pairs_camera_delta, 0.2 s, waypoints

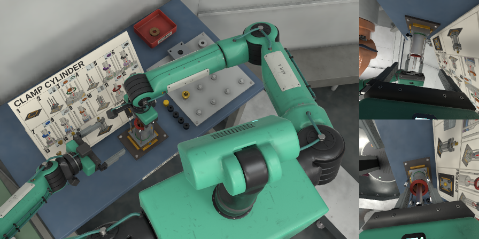R -120 7 1445, -4 42 91, -63 -71 31, 49. L -218 61 1397, 72 -50 49, -67 -68 29, 110. Base. Camera 1436, 4 -42 -91

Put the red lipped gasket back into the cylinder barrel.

R: position x=+0 y=-1 z=+2 grip=-2 | L: position x=+0 y=+0 z=+0 | base forward=+0 left=+0 turn_left=+0.0
